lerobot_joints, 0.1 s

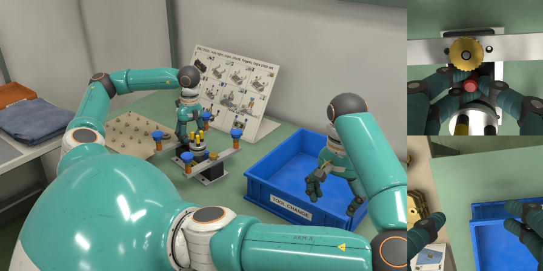R joints 109 105 -51 121 118 -106 -40, 376 -338 182, 2 -1 -100, 2 100 -1, 65, tips 0 -42 145, 12 40 147, -12 40 147. L joints 105 75 -60 112 -78 99 48, 464 219 76, -4 1 -100, 97 -26 -4, 0, tips 0 11 144, 12 -13 147, -12 0 143. Torso joints 381. Camera -286 -602 774, 60 61 -52, 69 -72 -4
{"right_j1.pos": 108.5, "right_j2.pos": 104.8, "right_j3.pos": -50.7, "right_j4.pos": 120.9, "right_j5.pos": 117.9, "right_j6.pos": -105.6, "right_j7.pos": -39.8, "right_grip.pos": 52, "right_thumb_x.pos": 0.0, "right_thumb_y.pos": -42.0, "right_thumb_z.pos": 145.3, "right_index_x.pos": 11.5, "right_index_y.pos": 40.4, "right_index_z.pos": 146.6, "right_middle_x.pos": -11.5, "right_middle_y.pos": 40.5, "right_middle_z.pos": 146.6, "left_j1.pos": 105.2, "left_j2.pos": 75.2, "left_j3.pos": -60.2, "left_j4.pos": 112.1, "left_j5.pos": -78.1, "left_j6.pos": 99.4, "left_j7.pos": 48.0, "left_grip.pos": 0, "left_thumb_x.pos": 0.0, "left_thumb_y.pos": 10.7, "left_thumb_z.pos": 144.0, "left_index_x.pos": 11.5, "left_index_y.pos": -12.6, "left_index_z.pos": 146.5, "left_middle_x.pos": -11.5, "left_middle_y.pos": -0.3, "left_middle_z.pos": 142.9, "t1.pos": 381.3}

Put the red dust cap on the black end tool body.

{"right_j1.pos": 110.1, "right_j2.pos": 95.1, "right_j3.pos": -48.8, "right_j4.pos": 123.2, "right_j5.pos": 117.0, "right_j6.pos": -105.5, "right_j7.pos": -38.0, "right_grip.pos": 54, "right_thumb_x.pos": 0.0, "right_thumb_y.pos": -43.0, "right_thumb_z.pos": 145.2, "right_index_x.pos": 11.5, "right_index_y.pos": 41.6, "right_index_z.pos": 146.6, "right_middle_x.pos": -11.5, "right_middle_y.pos": 41.7, "right_middle_z.pos": 146.5, "left_j1.pos": 105.2, "left_j2.pos": 76.1, "left_j3.pos": -59.3, "left_j4.pos": 112.0, "left_j5.pos": -76.7, "left_j6.pos": 99.2, "left_j7.pos": 48.1, "left_grip.pos": 5, "left_thumb_x.pos": 0.0, "left_thumb_y.pos": 13.6, "left_thumb_z.pos": 144.0, "left_index_x.pos": 11.5, "left_index_y.pos": -15.7, "left_index_z.pos": 146.5, "left_middle_x.pos": -11.5, "left_middle_y.pos": -4.8, "left_middle_z.pos": 143.4, "t1.pos": 381.3}
